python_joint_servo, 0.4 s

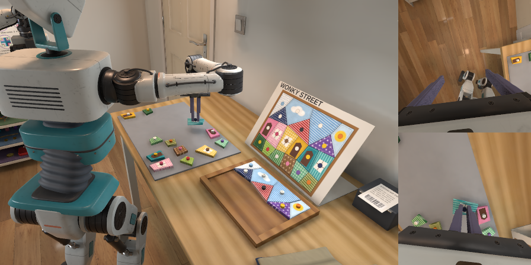R joints 100 79 -104 113 -90 85 27, 388 -389 853, 0 0 -100, 13 -99 0, 13. L joints 117 66 -84 122 -64 109 -89, 332 280 1045, 0 0 -100, 50 -87 0, 128. Torso joints 305. Base. Camera -713 -571 1451, 85 13 -52, 15 -99 0
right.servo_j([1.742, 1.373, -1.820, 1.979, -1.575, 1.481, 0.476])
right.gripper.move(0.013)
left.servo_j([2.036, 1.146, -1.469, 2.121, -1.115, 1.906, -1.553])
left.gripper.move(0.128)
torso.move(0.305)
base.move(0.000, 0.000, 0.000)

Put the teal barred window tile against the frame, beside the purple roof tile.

right.servo_j([1.731, 1.644, -1.790, 2.131, -1.614, 1.528, 0.676])
right.gripper.move(0.000)
left.servo_j([2.037, 1.146, -1.469, 2.122, -1.116, 1.906, -1.553])
